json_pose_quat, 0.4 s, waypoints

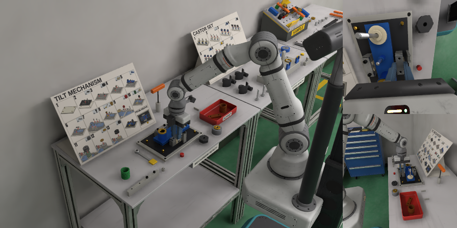R 485 211 56, 1 1 -100, -100 8 -1, 19. Camera -320 1263 1081, 51 -64 -57, -78 -62 0
{"arm": {"position": [0.485, 0.211, 0.056], "rotation": [0.004, -0.680, 0.733, 0.000], "gripper": 0.019}}

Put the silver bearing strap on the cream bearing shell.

{"arm": {"position": [0.486, 0.211, 0.056], "rotation": [0.003, -0.679, 0.734, 0.000], "gripper": 0.030}}
